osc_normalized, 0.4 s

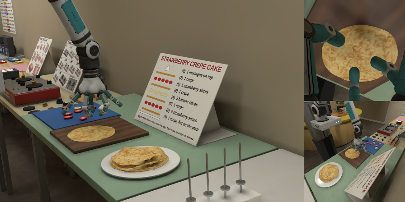R 548 21 71, 0 -1 -100, -40 -92 1, 52, tips 0 -34 135, 113 -37 129, 20 27 135, -20 27 135, -113 -37 129. Base. Camera -313 -1355 544, 62 74 -26, 75 -65 -6

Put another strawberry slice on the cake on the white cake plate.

[0.126, 0.564, -0.019, 0.006, -0.003, -0.065, 0.34, 0.000, 0.000, 0.000, 0.000, 0.000, 0.000, 0.000, 0.000, 0.000, 0.000, 0.000, 0.000, 0.000, 0.000, 0.000, 0.000, 0.000, 0.000]
